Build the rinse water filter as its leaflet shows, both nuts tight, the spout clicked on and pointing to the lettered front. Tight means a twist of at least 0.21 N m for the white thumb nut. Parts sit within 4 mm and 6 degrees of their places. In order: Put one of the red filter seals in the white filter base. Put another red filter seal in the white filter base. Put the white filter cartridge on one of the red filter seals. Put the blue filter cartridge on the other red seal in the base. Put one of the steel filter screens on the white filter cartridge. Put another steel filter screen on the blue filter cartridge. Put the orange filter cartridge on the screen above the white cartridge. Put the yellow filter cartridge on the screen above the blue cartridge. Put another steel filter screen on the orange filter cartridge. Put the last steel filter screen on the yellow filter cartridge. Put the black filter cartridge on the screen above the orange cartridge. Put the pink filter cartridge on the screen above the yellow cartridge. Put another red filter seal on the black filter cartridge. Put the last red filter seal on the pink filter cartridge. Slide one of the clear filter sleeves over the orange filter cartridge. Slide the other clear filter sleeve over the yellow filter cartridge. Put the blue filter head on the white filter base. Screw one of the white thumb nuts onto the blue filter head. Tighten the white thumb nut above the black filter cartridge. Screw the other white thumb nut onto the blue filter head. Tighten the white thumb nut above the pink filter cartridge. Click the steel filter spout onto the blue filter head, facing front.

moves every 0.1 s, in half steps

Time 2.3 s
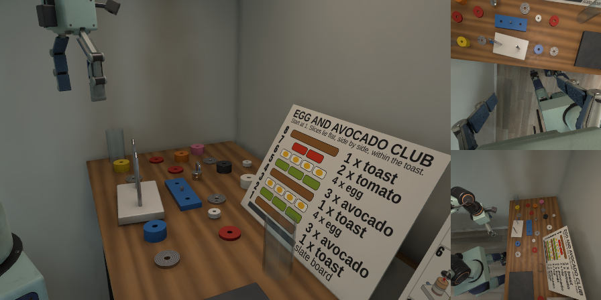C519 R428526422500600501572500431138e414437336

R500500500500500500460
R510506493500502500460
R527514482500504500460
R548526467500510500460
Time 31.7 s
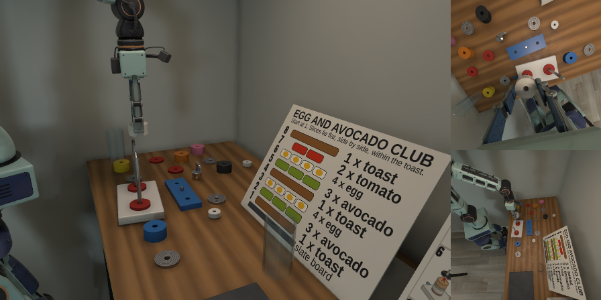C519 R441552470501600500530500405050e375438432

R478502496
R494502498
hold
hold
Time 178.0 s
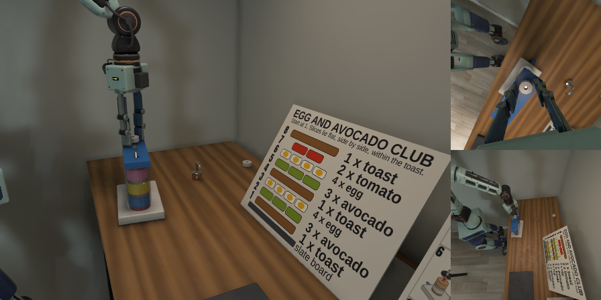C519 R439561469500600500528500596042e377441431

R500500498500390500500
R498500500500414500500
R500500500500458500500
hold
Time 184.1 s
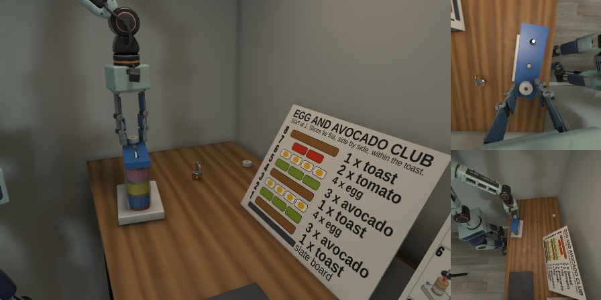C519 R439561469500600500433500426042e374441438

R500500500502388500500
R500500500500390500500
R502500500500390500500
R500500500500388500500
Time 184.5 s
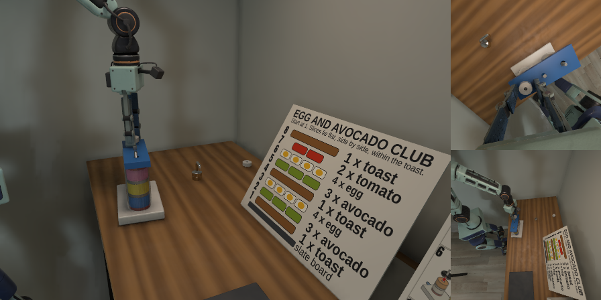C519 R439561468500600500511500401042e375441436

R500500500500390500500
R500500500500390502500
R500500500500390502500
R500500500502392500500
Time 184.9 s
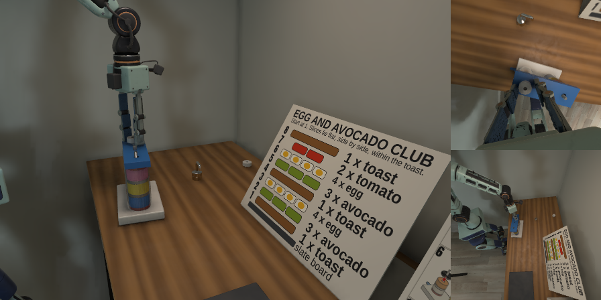C519 R439561469500600500582500443042e376441435

R500500500502390500500
R500500500500390500500
R500500500500388500500
R500500500500390500500
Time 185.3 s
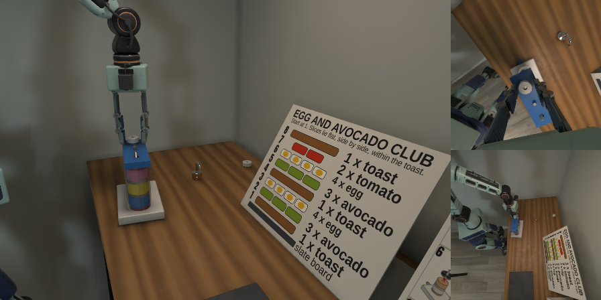C519 R439561469500600500597500524042e376441433

R500500500500388500500
R500500500500390500500
R500500500500390500500
R500500500502392500500
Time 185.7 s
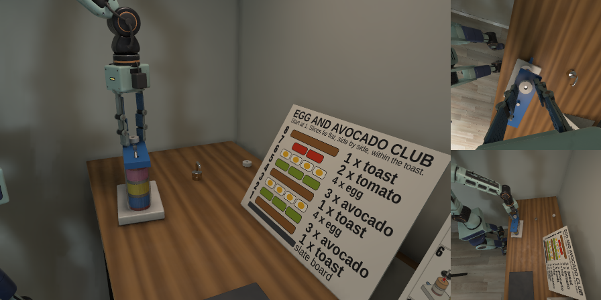C519 R439561469500600500556500583042e377441432

R500500500502388502500
R500500498500388500500
R500500500500414500500
R500500500500458500500
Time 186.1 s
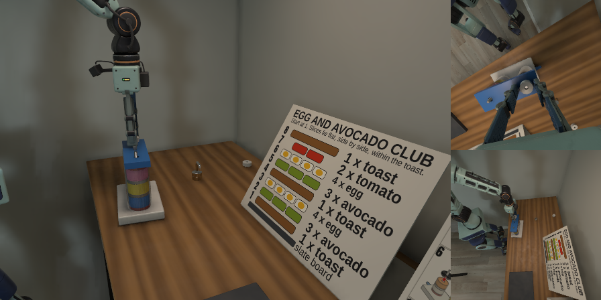C519 R439561469500600500480500598042e378441431

hold
hold
R498500500500502500476
hold
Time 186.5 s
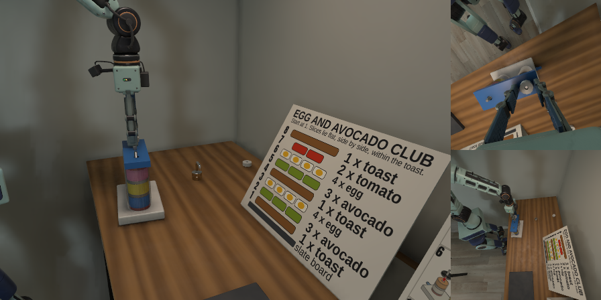C519 R439561468500600500479500598042e378441431

hold
hold
hold
hold
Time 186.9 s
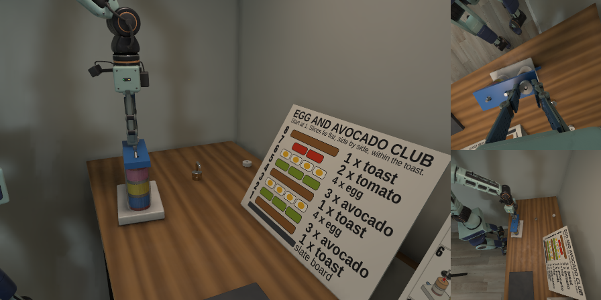C519 R439561469500600500479500598030e378441431

R502500498500504500500
R502500498500522500500
R502500498500546500500
R502500498500572500500
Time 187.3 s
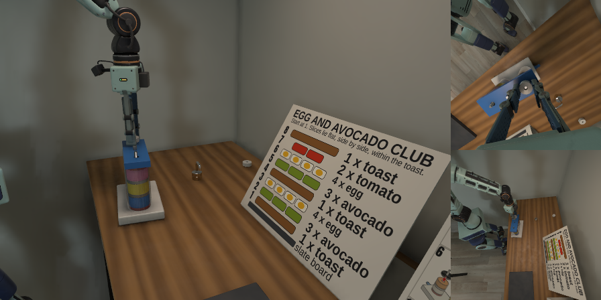C519 R439561469500600500503500600030e378441431

R502500498500592500500
R502500498498602500500
R502500498498604500500
R502500498498604500500
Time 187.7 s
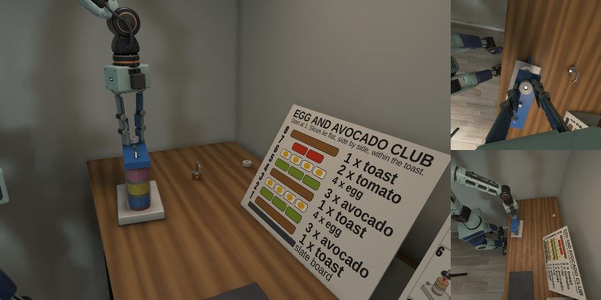C519 R439561469500600500572500570030e377441432

R502500498498602500500
R502500498498604500500
R502500498498604500500
R502500498498604500500
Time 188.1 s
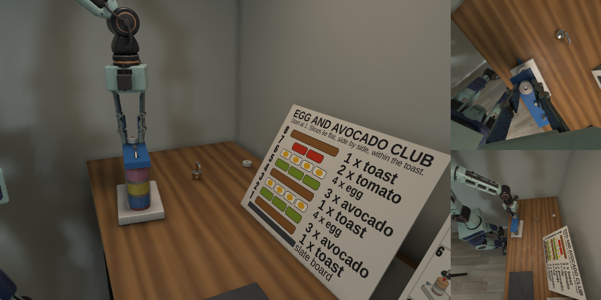C519 R439561469500600500600500508030e376441433

R502500498498602500500
R502500498498602500500
R502500498500602500500
R502500498500602500500
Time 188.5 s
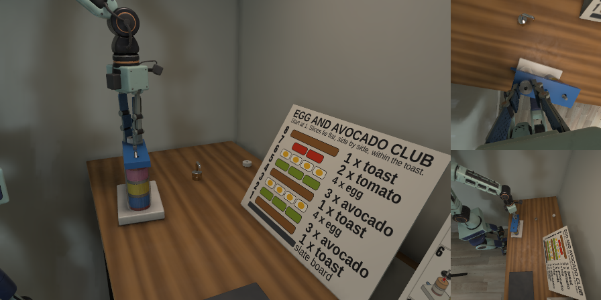C519 R439562469500600500570500428030e375441435

R502500498500602500500
R502500498498604500500
R502500498498602500500
R502500498498604500500
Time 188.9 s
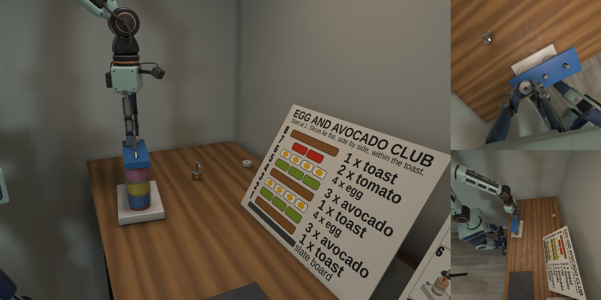C519 R439562469500600500499500400030e375441436

R502500498498602500500
R502500498498602500500
R502500498498604500500
R502500498498604500500
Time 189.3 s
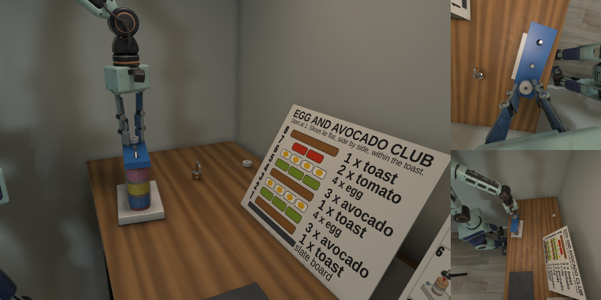C519 R439562469500600501435501424030e374441437

R502500498498602500500
R502500498498604500500
R502500498498604500500
R502500498498604502500
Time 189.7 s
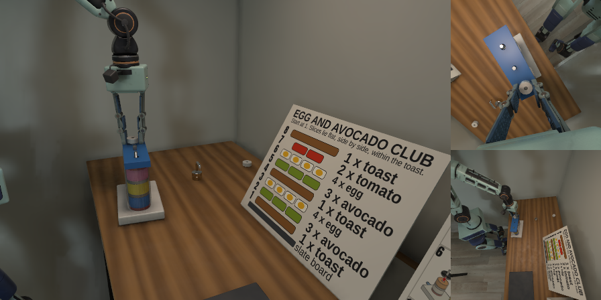C519 R439562469500600501400500502030e373441439

R502500498498602502500
R502500498498602500500
R502500498498596500500
R502500498498560500500
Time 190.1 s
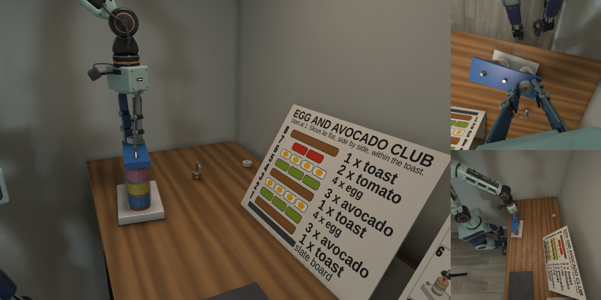C519 R439562469500600500426500567030e372441441

hold
hold
hold
R502500498500500500514
R502500498500500500512
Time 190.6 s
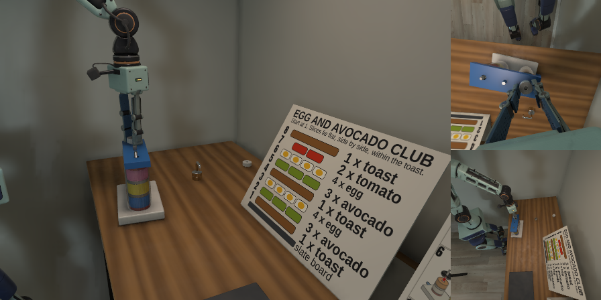C519 R439562469500600500429500570032e372441441

hold
hold
R498500502500486500500
R498500500500466500500
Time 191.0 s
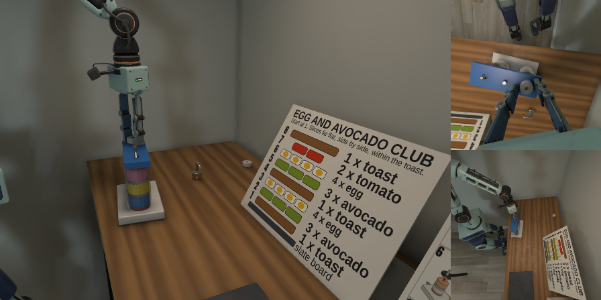C519 R439562468500600500428500569042e372441441

R500500500500438500500
R502500500500410500500
R500500500500396500500
R500500500502390500500
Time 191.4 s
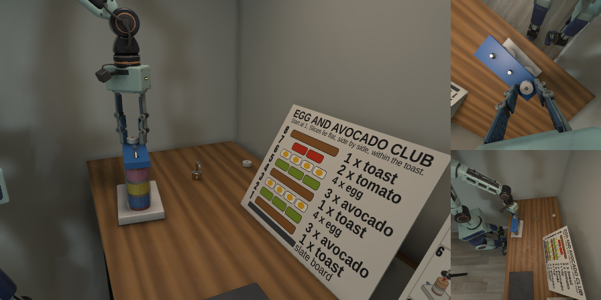C519 R440562469500600500402500522042e373441440

R500498500502388500500
R500498500500390500500
R500500500500388500500
R500502500500388500500
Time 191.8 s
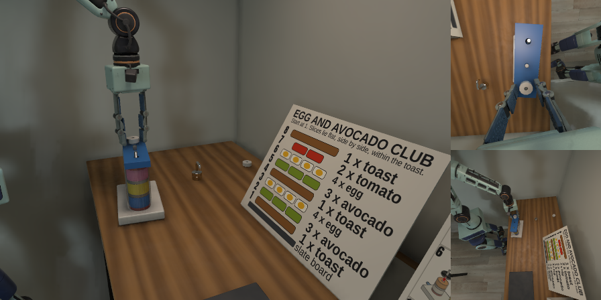C519 R439562469500600500426500433042e374441438

R500500498500390500500
R500500500502390500500
R500500500502390502500
R500500500500390500500
